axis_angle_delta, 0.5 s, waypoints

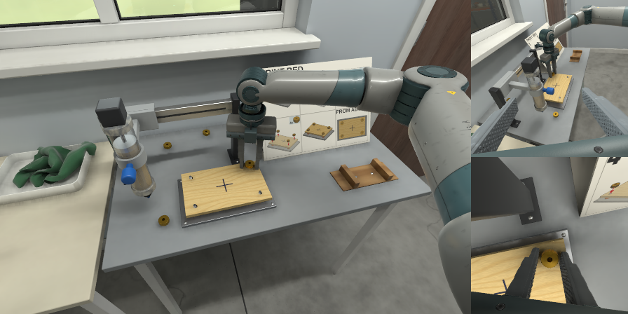R 611 -182 57, 0 -1 -100, -35 -94 1, 36. L 402 311 391, 37 -82 -44, -91 -41 0, 110. Base. Head -14 44. Camera 134 -18 574, 70 -17 -70, -24 -97 0

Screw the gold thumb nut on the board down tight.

right position: 0.1 0.0 -0.1; rotation: -0.01 0.00 -1.00 11.6; gripper: 0.0
left position: 0.0 0.0 0.0
base: 0.0 0.0 0.0
